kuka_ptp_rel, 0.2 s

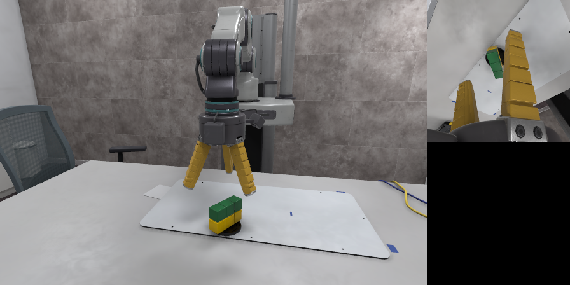R joints -5 74 44 62 36, 642 51 97, 0 0 -100, -51 -86 0, 101. Torso joints 506. Camera 1103 157 313, -93 -25 -26, -25 97 -1

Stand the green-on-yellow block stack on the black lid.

PTP_REL {A1 -0.10, A2 -2.89, A3 2.35, A4 0.53, A5 0.10}
